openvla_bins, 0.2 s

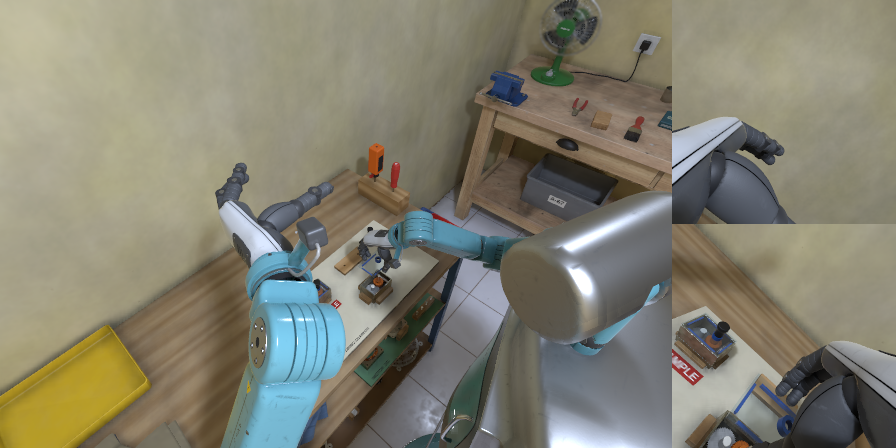R 108 105 1081, 2 70 72, -73 -48 49, 51, tips 16 12 124, 21 78 125, 4 79 125. L -70 -53 492, 33 -63 70, 94 20 -26, 96, tips 15 12 123, 21 -106 124, 4 -106 125. Base. Camera 1021, -3 -69 -72

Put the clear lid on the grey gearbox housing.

133 144 152 128 128 128 97 128 128 128 128 128 128 128 128 128 128 128 128 128 128 128 255 128 128 128 128 128 128 128 128 128 128 128 128
